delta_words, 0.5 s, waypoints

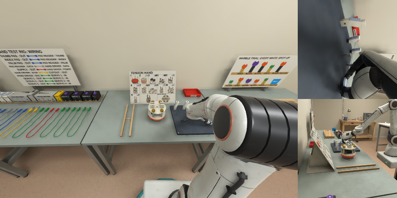R 454 602 500, 70 69 -16, 23 -1 97, 13, tips 20 41 177, 21 89 179, 9 62 102, -14 57 91, -30 56 82. Base. Camera 620, 0 62 78, 100 0 0

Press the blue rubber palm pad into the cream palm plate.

R up 12 near 1 tipnear 1 close 13t502509497i502490497m500500492r500501492l500502494 B500500500
